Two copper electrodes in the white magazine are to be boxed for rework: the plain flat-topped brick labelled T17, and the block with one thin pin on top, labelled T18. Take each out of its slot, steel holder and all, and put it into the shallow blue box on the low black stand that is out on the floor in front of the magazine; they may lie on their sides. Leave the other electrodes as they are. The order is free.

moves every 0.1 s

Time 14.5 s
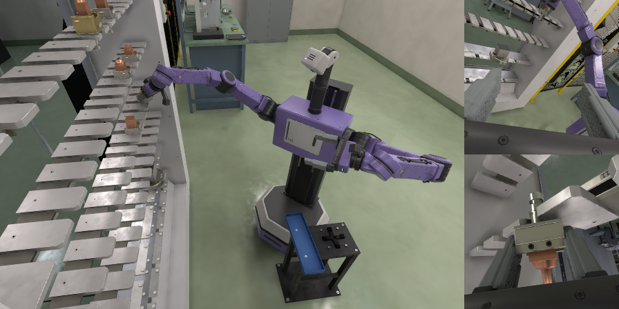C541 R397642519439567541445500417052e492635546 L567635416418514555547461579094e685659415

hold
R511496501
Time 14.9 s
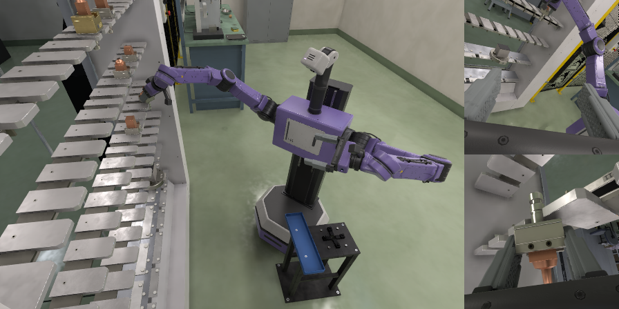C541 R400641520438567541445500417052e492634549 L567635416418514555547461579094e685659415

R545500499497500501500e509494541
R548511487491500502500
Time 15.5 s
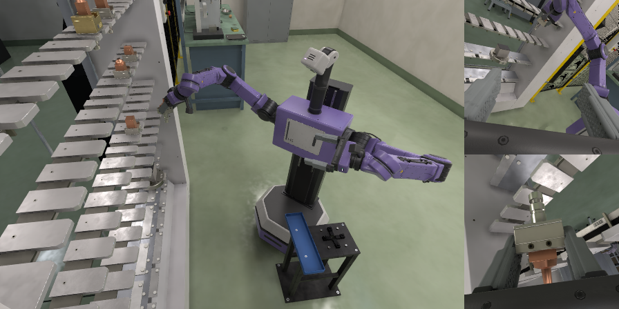C541 R422652509436572526446481418052e493637567 L567635416418514555547461579094e685659415

R545536457478500499500
R546536457479500497500
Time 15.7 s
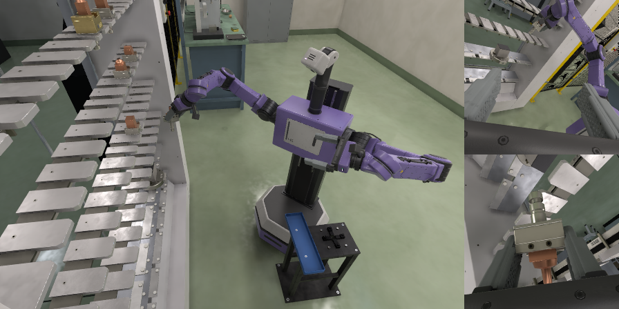C541 R431660499436576514446469422052e491640569 L567635416418514555547461579094e685659415

R546536457479500496500
R546536457481500495500
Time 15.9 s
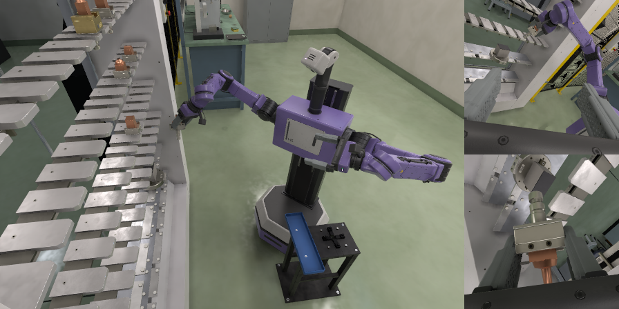C541 R438667492439579504445461426052e489644569 L567635416418514555547461579094e685659415

R547536457481501494500
R549534458482501493500
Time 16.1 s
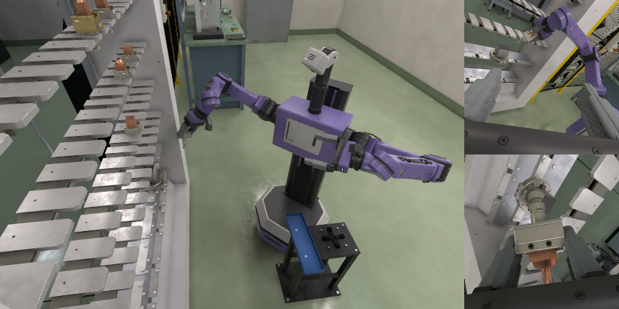C541 R446674484442581496443455431052e487647569 L567635416418514555547461579094e685659415

R550534458483501492500e490516489
R550533459484501492500
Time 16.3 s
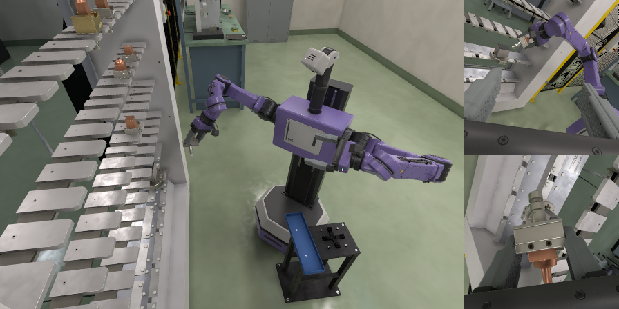C541 R454680477445583488440451436052e486649567 L567635416418514555547461579094e685659415

R550533460484502492500
R550532461485502493500
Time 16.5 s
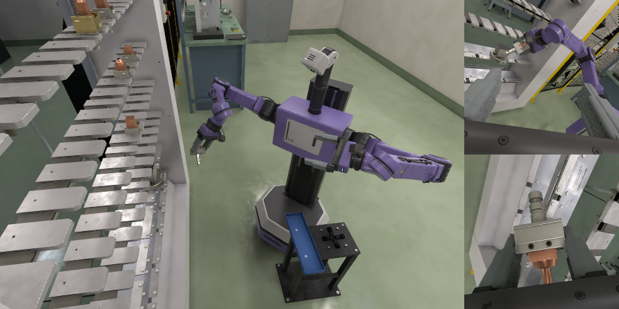C541 R462686470449584481437449441052e484651564 L567635416418514555547461579094e685659415

R552531461486502493500
R553531462487502492500
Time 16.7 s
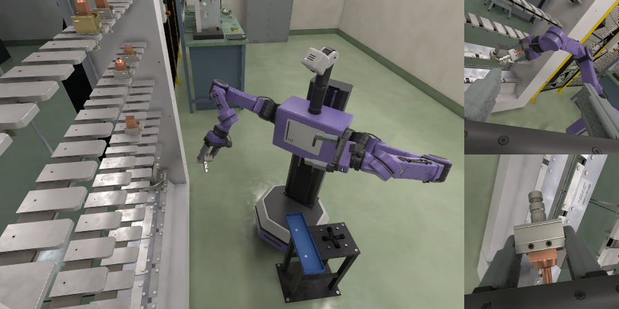C541 R469691465451584476435447445052e483653560 L567635416418514555547461579094e685659415

R554531463487502491500
R554531464487502491500
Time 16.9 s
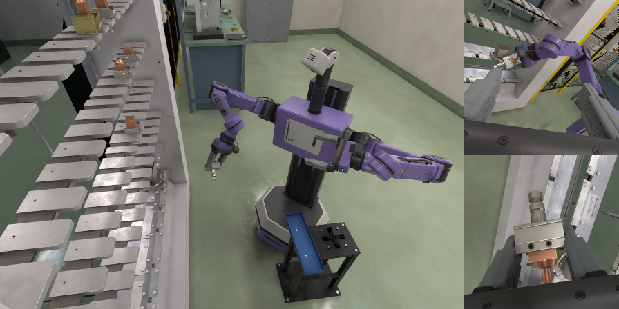C541 R480698457456585469431447451052e482653556 L567635416418514555547461579094e685659415

R554531465488502491500
R555530466489502490500
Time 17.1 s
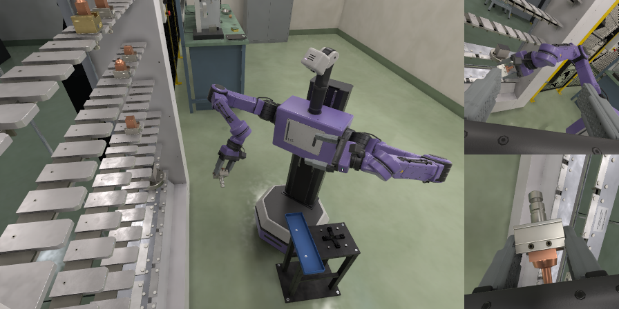C541 R489704450461585464427447456052e481655550 L567635416418514555547461579094e685659415

R556530467489502489500e497515464
R557530469490502489500
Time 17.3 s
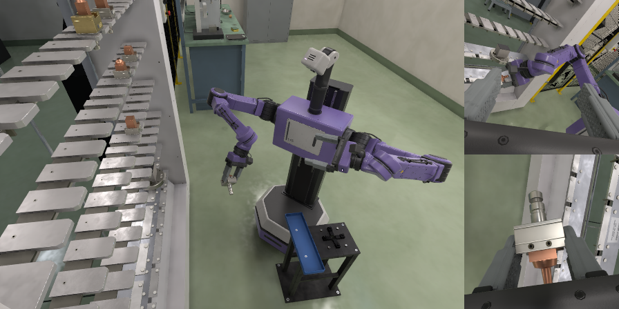C541 R499709444466585460423450460052e481656544 L567635416418514555547461579094e685659415

R557530470490502489500
R557530471491502489500
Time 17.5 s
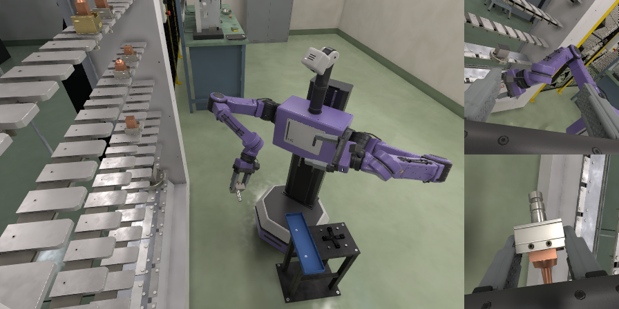C541 R508715439471585456420453463052e481660537 L567635416418514555547461579094e685659415

R557531471491502489500
R558531472492503489500
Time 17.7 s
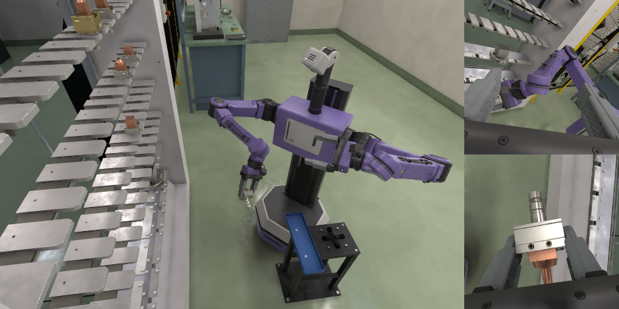C541 R518721434475584452416456467052e482663530 L567635416418514555547461579094e685659415

R558531474493503488500
R558531475493503488500
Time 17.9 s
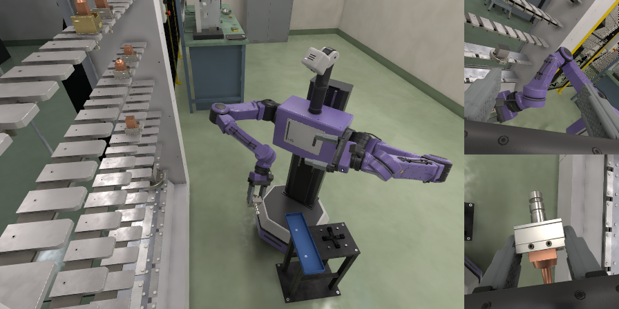C541 R527727429480584449413461470052e484666522 L567635416418514555547461579094e685659415

R558531476493503488500
R558532477493503488500
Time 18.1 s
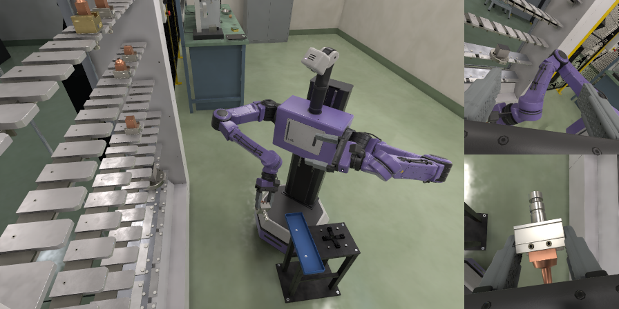C541 R537733425485583446410466473052e487671515 L567635416418514555547461579094e685659415

R559532478493503488500e521537465 Le500500500
R558533478493503488500e524539467
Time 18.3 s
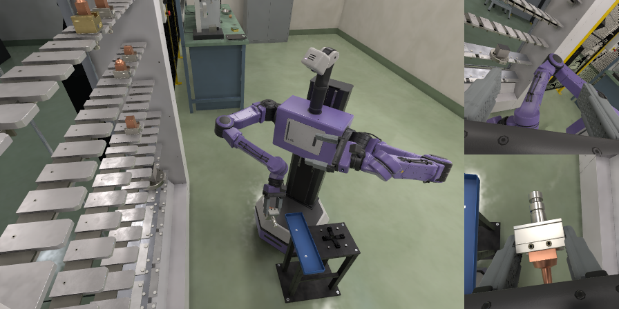C541 R547739421490582444407472476052e490676508 L567635416418514555547461579094e685659415

R558533479493503488500
R557534479494503489500
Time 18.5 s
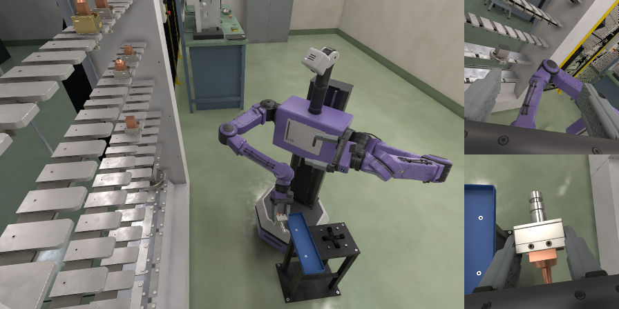C541 R557746417494580441405477478052e495683502 L567635416418514555547461579094e685659415

R558534480494503489500
R557535480495503489500
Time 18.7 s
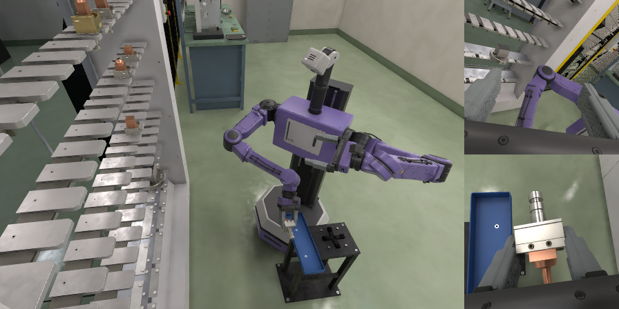C541 R564751414497579439404481480052e501690497 L567635416418514555547461579094e685659415

R556535481495504489500
R555536481496504489500
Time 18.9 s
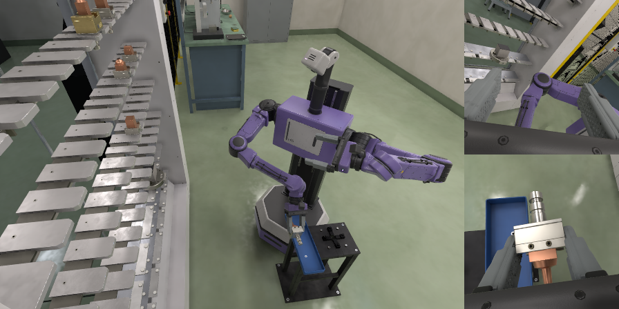C541 R576759409502578437402489484052e507696493 L567635416418514555547461579094e685659415

R554538482496504489500
R547540485497503491500
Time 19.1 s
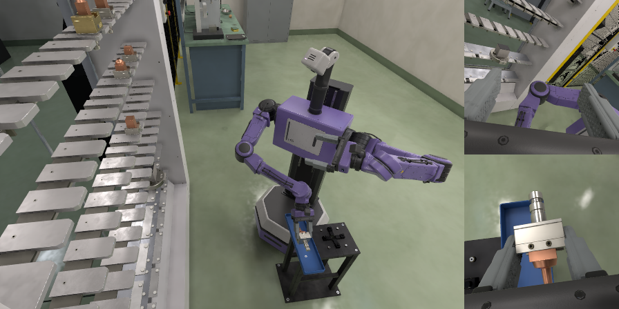C541 R583764406504577436401493485052e515703491 L567635416418514555547461579094e685659415

R538541489497503493500
R524535494498502495500
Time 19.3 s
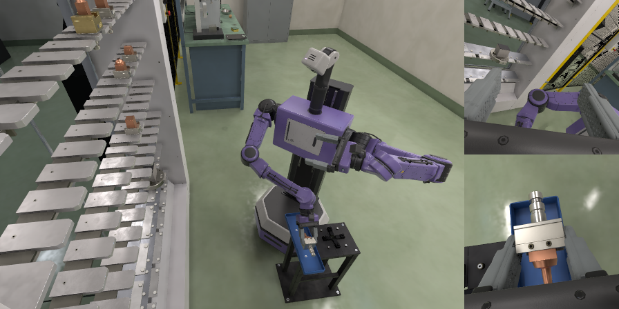C541 R590772404506576435401497487052e523709490 L567635416418514555547461579094e685659415

R513527498
R505515500
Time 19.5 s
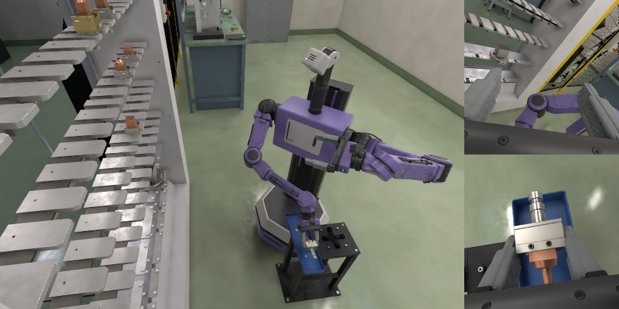C541 R593779403507575434401499488052e526713490 L567635416418514555547461579094e685659415

hold
hold
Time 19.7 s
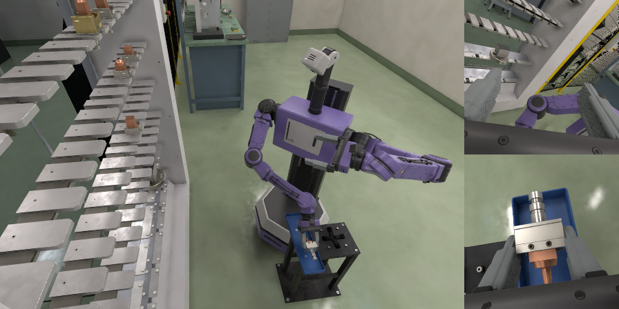C541 R594780403508575434401500488052e528714490 L567635416418514555547461579094e685659415

hold
R500505501
R500512501
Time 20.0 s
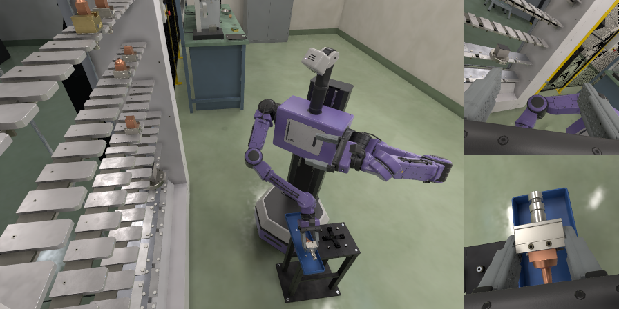C541 R594780403508575434401500488052e528714490 L567635416418514555547461579094e685659415

R500521501
R500523501
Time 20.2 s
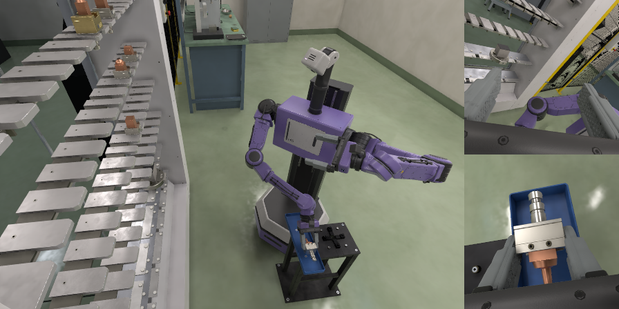C541 R594784403508575434401500488052e529716491 L567635416418514555547461579094e685659415

R500521502
R500515501
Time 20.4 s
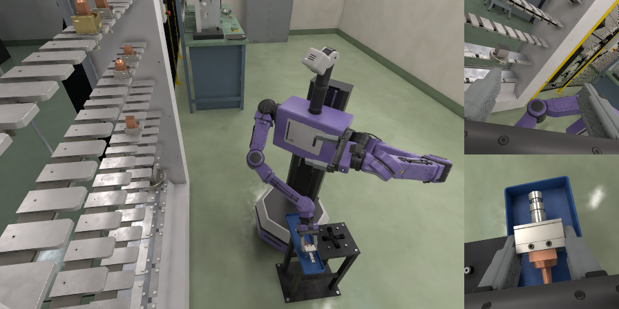C541 R594789403507575434401500488052e531718492 L567635416418514555547461579094e685659415

R500507501
R500504500499500500514
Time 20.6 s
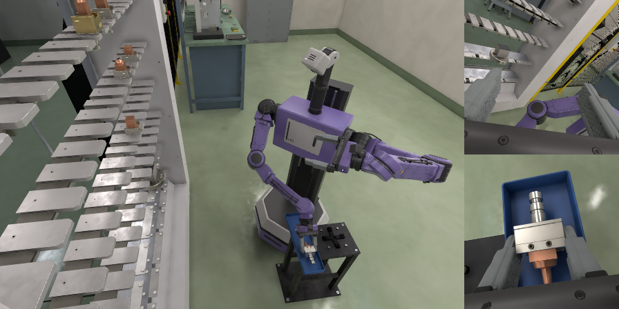C541 R594790403508575434401500488052e532719492 L567635416418514555547461579094e685659415

R500502501499500500509
hold
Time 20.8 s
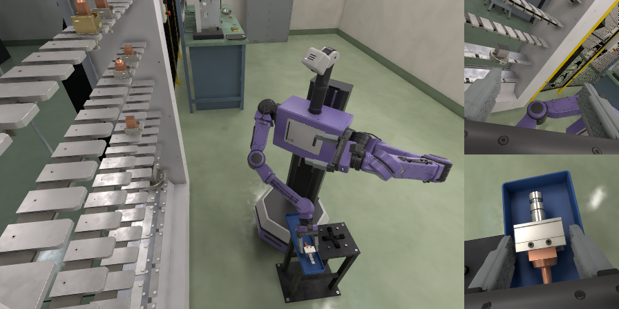C541 R594791403508574434401500488061e532719492 L567635416418514555547461579094e685659415

hold
hold
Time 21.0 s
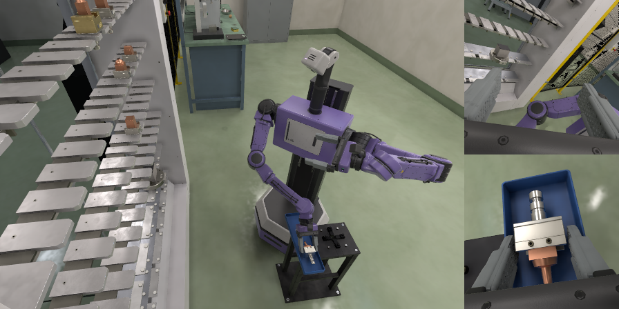C541 R594791403508574433401500488061e532719492 L567635416418514555547461579094e685659415

hold
R499491502e494499501
R499481505e489495500
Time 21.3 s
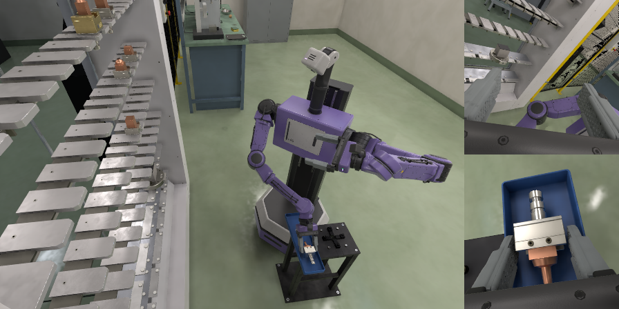C541 R594791403508574433401500488061e531719492 L567635416418514555547461579094e685659415

R497467508
R495459510500499501504
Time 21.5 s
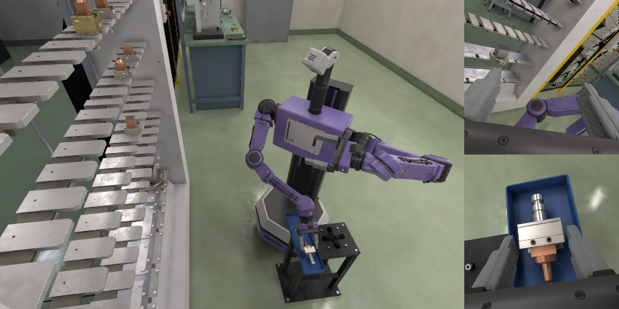C541 R594786404508574433401500488061e528718492 L567635416418514555547461579094e685659415

R485452509501497504500
R474451508502495507508
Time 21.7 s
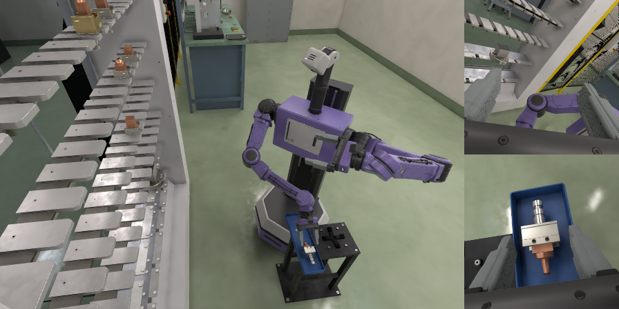C541 R592778406508574433401499487065e523714492 L567635416418514555547461579094e685659415

R462451506502493511500
R455453504502492513504
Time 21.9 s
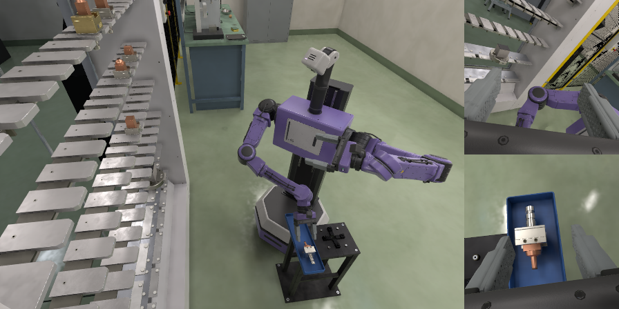C541 R586769408506575435402493483070e517707491 L567635416418514555547461579094e685659415

R450453503503491514500
R448454503504491514500
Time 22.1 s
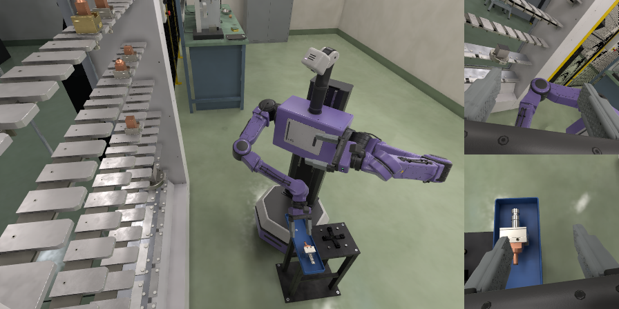C541 R578761408503576436404485478074e511699492 L567635416418514555547461579094e685659415

R447454503504491515500
R447455503504491515500
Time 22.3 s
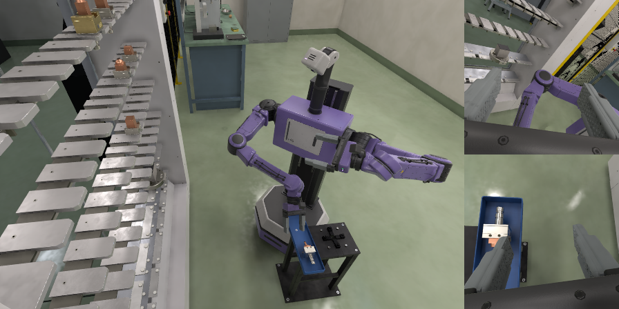C541 R569753409500578437407478472074e505691494 L567635416418514555547461579094e685659415

R447456504505491515500
R446456505505491515505e476461521 Le500500500
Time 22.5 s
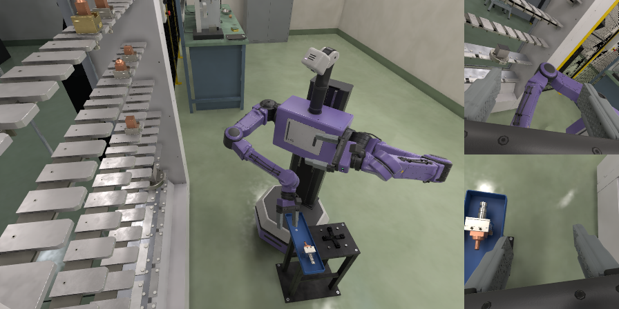C541 R562747409497579438409472468074e500683497 L567635416418514555547461579094e685659415

R445456506505491515500
R445456507505491515500
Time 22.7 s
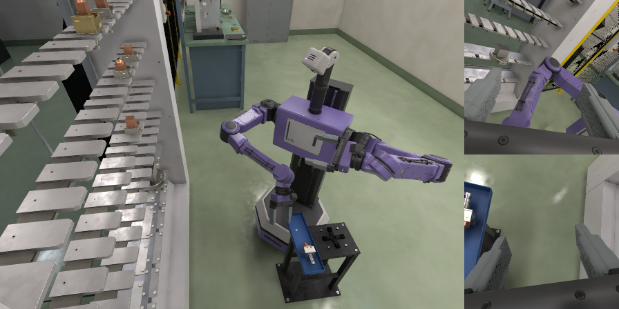C541 R551738411493580441416463461079e496677501 L567635416418514555547461579094e685659415

R445457508505491514497
R445457509505491514500
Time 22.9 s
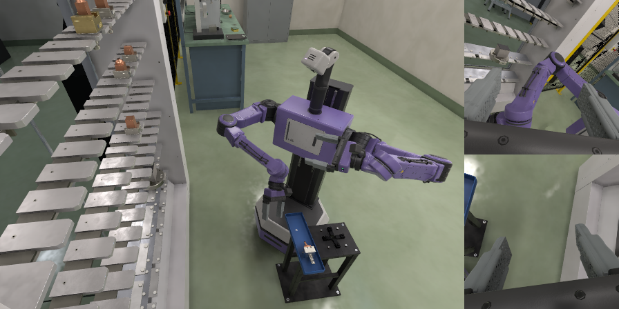C541 R541730412489581443421458455076e493670505 L567635416418514555547461579094e685659415

R445457510506492514500
R445457511506492515500
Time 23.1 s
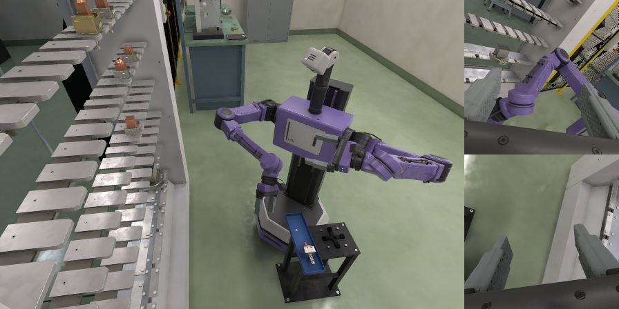C541 R534725413486582444426454451076e490665511 L567635416418514555547461579094e685659415

R445457512506492515500
R445458514506492515500
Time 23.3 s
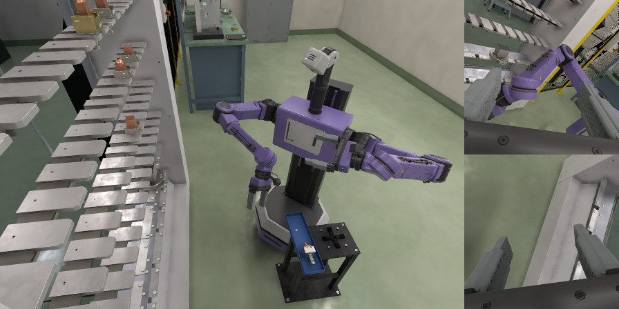C541 R522716416481582446435448445076e489660516 L567635416418514555547461579094e685659415

R445458515507492514500
R446458516507492514500
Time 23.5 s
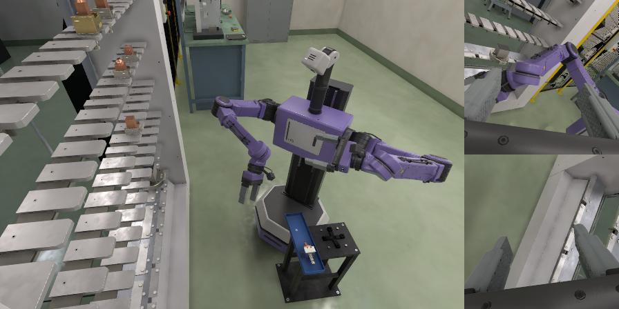C541 R515710418477582447440446441076e487655521 L567635416418514555547461579094e685659415

R446458517508492514500
R447458519508492514500
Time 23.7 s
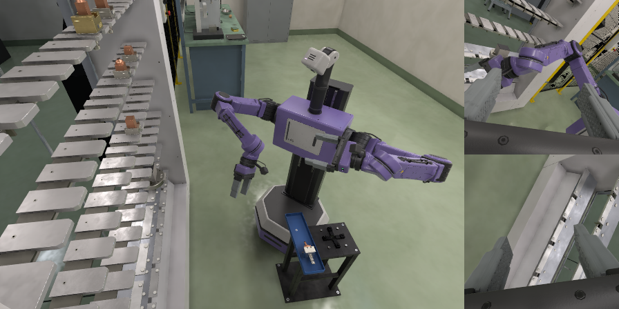C541 R504701421472582450450443435076e487651526 L567635416418514555547461579094e685659415

R447457520509492514500
R448458521509492514500e500485523
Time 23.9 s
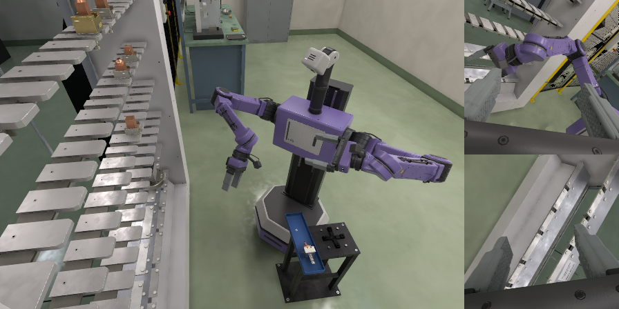C541 R495694425468582453458443429076e487648531 L567635416418514555547461579094e685659415

R449457522510492514500
R450458523511492514500
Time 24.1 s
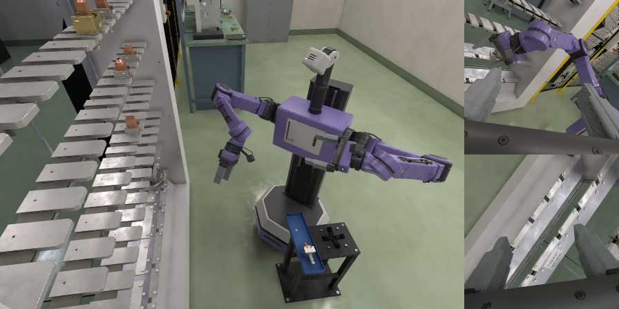C541 R486687428463582456467444424076e487646534 L567635416418514555547461579094e685659415

R449457524511493514500
R450456525511493515500
